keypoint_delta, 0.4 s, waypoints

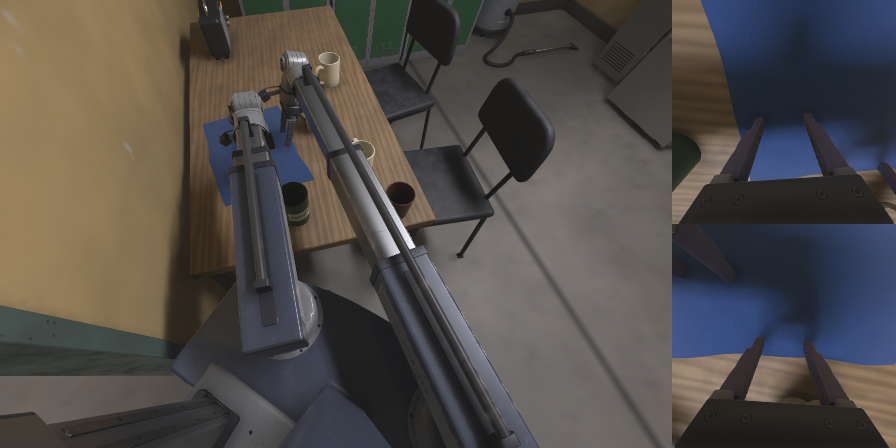R -170 673 710, -25 96 -9, -35 0 94, 58. L -216 682 564, -1 100 -1, -36 0 93, 58. Camera 695, 0 88 48, 100 0 0

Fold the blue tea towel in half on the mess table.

R501501500501500499501500499 L511498513455494486458494478
